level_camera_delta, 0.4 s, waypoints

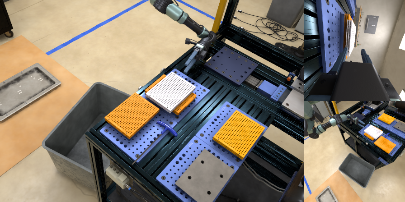R 245 976 1024, -54 12 -84, -6 -99 -10, 44. Camera 1966, 6 77 63, 100 -7 0

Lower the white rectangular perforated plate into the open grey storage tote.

R480532464500500500496
